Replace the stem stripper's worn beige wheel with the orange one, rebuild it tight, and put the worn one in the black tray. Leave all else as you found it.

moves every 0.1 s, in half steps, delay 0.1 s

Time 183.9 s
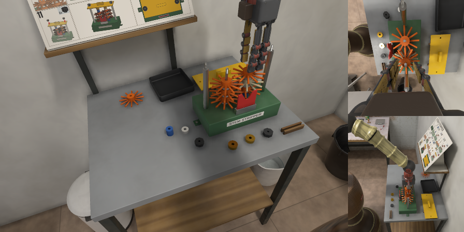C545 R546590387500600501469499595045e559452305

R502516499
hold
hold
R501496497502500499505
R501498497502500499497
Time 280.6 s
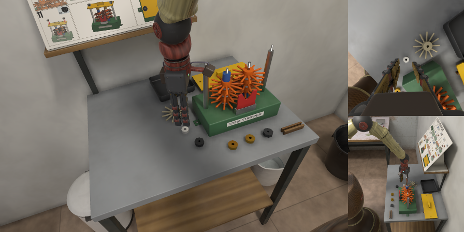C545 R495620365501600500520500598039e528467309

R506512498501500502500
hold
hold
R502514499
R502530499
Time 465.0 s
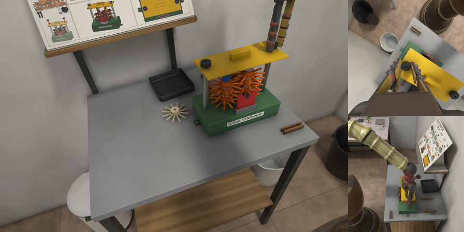C545 R561578390499600500441499419028e567450303

hold
hold
hold
hold
hold
R501470497
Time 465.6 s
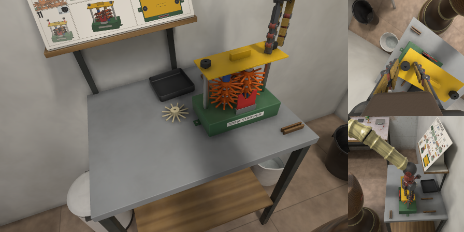C545 R561578390500600500441499419045e566450303

R499442496
R483418496
R464418490
R437438485
R415466483
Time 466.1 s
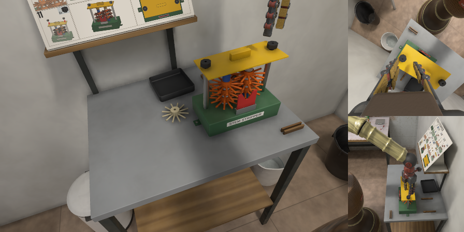C545 R556563389500600500441500419045e565445297

R397498481
R390512481500494500500
R387522478496470495500
R388522476495444491500
R390522475494422485500
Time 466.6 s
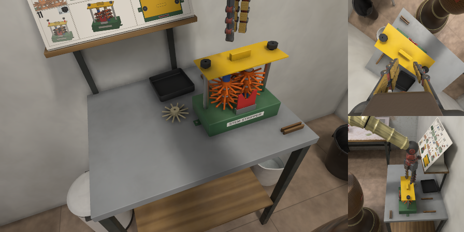C545 R529564385503600499453500412045e555445296

R393524476496408482500
R393528478499404481500
R399536480501404480500
R408548483506404481500
R420564485508404482504
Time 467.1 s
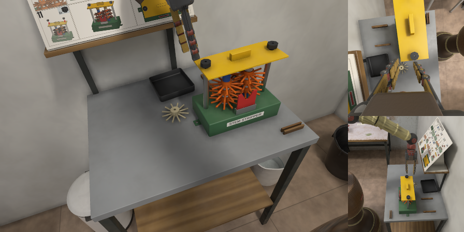C545 R501573380520598506532500405045e537451297

R438584489513404484500
R457598493517404487500
R478610498518404491500
R492610501519404495500e489536511
R500602500518412497500
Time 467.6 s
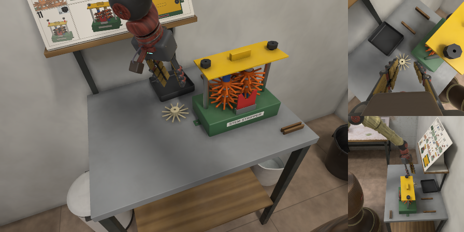C545 R489597379516592535593499463049e526458295

R502592499517420500500
R500578500516430503500
R501568497513440506503
R503548497510456505500
R505522496505478502500
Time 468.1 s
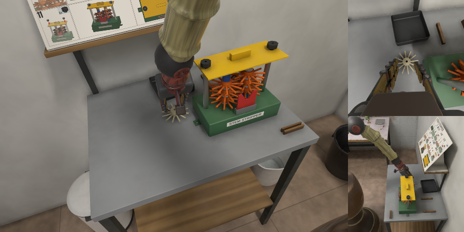C545 R488619380488587549597499526049e530472295

R504502499
R503496501501500502495
hold
hold
R506496498501500502505
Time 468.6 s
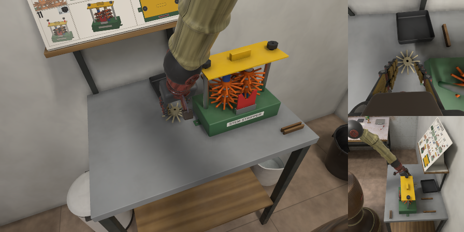C545 R488621380485586549595499531052e534477293

hold
hold
hold
hold
hold
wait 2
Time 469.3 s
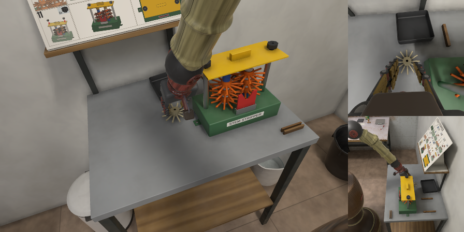C545 R488621380484586549595499531047e534478293

R504494499
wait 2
R504498499
hold
R502498499
R500512511
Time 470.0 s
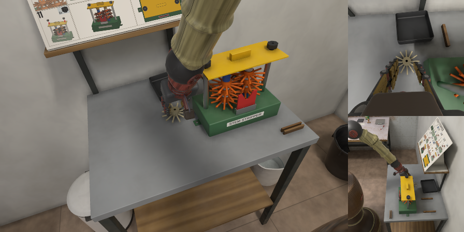C545 R488621380484586549595499531047e534477293

R496528523
R497534527
R496526523500500500500
R500512511
hold
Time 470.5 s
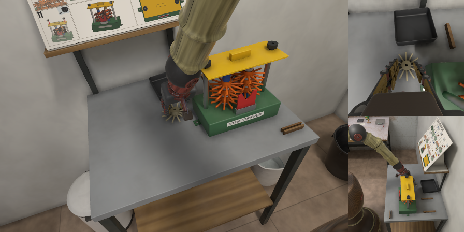C545 R487628385485586549595499531047e532483298

hold
hold
R501496502500500500494
R501496504500500500473
hold
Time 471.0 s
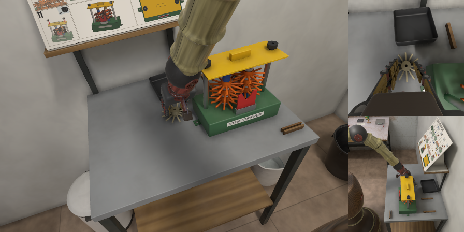C545 R487628385484586549595499531047e532484298

hold
hold
hold
hold
hold
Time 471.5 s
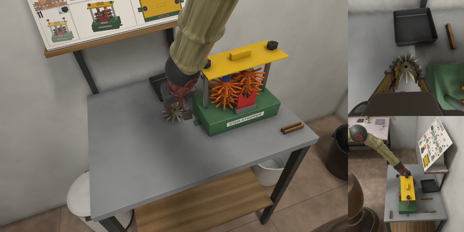C545 R487628386485586549595499531031e532484298

hold
R503494497
R506484487
R509474478
R508476482
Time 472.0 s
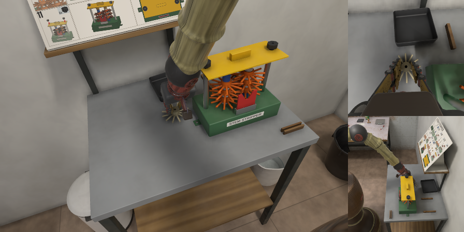C545 R487627385485586549595499531030e532483298

R505486492
hold
hold
hold
hold
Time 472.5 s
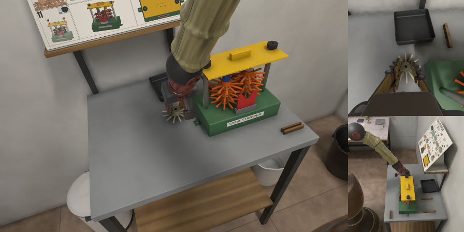C545 R488625383485586549595499531030e533481296

R501470497
R500444500
R498416507
R501410515
R499416530
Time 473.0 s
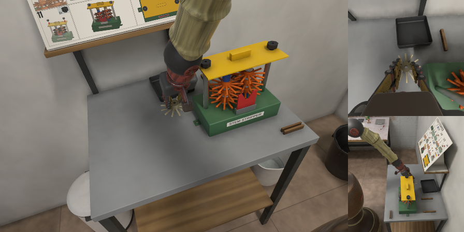C545 R488615383484585549595499531030e534472295

R500438545
R499470566
R500498579
R498526586
R495538589
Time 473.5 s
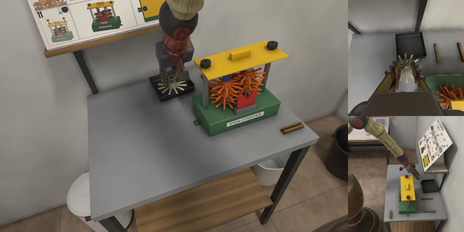C545 R487604397485586548595499531030e531462306

R492546586
R492544582
R491534567
R490518548
R493502526
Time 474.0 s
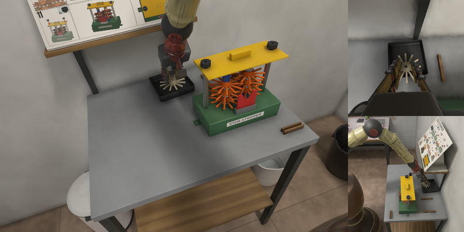C545 R485617417485586548595499531030e527475323

hold
hold
hold
R501512502
R500528504
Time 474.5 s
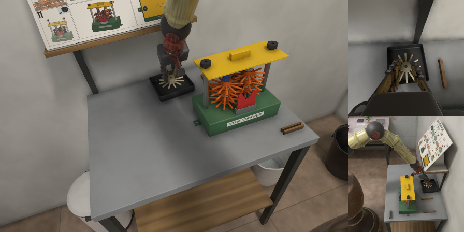C545 R484617421485586549595499531030e526478325

R501538502
R502532499
R503524497
R503516497
hold
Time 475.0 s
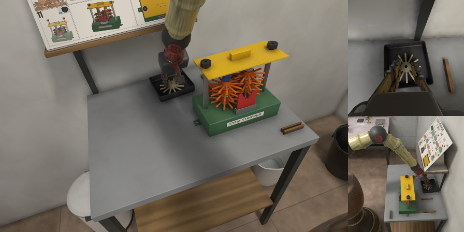C545 R484626423485586549595499531030e525485328

hold
hold
hold
hold
R504498494
R504498492
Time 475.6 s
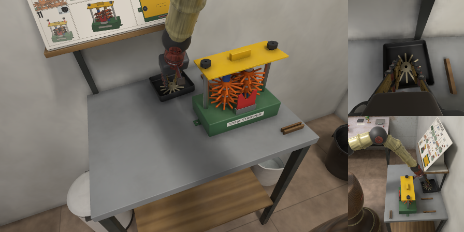C545 R484627423485586549595499531030e525486328

R504498492
hold
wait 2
R504498494500500500517
hold
hold
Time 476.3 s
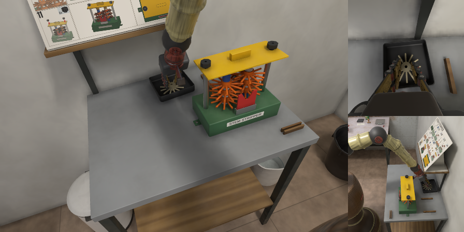C545 R484627422485586549595499531030e525486328

hold
hold
hold
hold
hold
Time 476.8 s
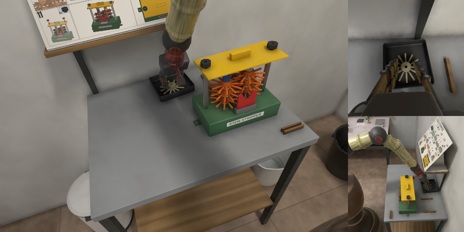C545 R484627422485586549595499531047e525486328

R508476476501500502503
R514452456501500502508
R517424438
R517416427500500500513
R511410421
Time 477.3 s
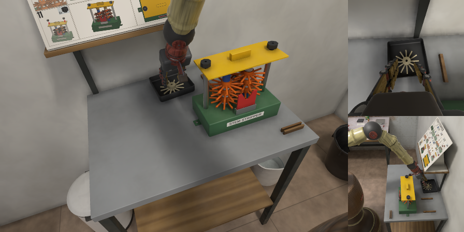C545 R486616414484585549595500531052e528478321

R502414420499500498509
R489428425
R475448434497500499503
R463476452
R459498471
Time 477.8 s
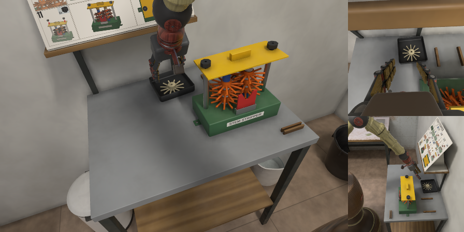C545 R483598397484586549595499531067e530460305

R474508482500500500500
hold
R502494495
hold
hold
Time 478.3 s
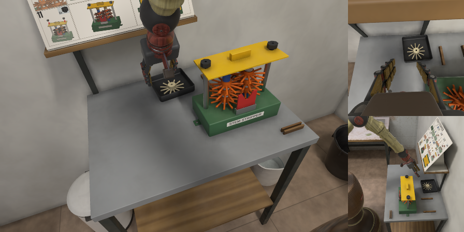C545 R478599394484586549595499531067e528460302

hold
hold
hold
hold
hold
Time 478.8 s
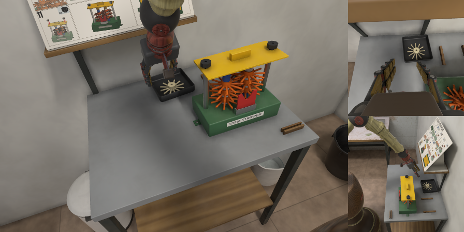C545 R478599394484586549595499532067e528460302

hold
hold
hold
hold
hold
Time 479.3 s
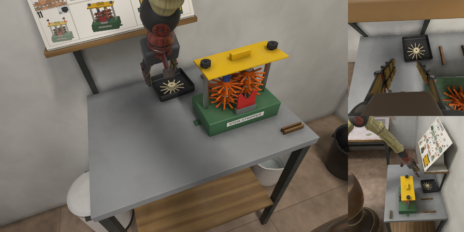C545 R478599394484586549595499532067e528460302

done
